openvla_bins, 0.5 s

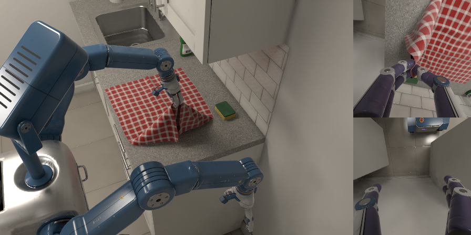R 220 329 1178, 1 69 72, -38 -66 65, 126, tips 0 -75 146, 12 74 147, -12 74 147. L -2 -63 1390, 21 62 76, -56 -56 61, 0, tips 0 8 146, 12 -2 148, -12 -2 147. Camera 2095, -2 -69 -72

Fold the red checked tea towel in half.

128 128 128 128 128 128 255 128 128 128 128 128 128 128 128 128 128 128 128 128 128 128 0 128 128 128 128 128 128 128 128 128
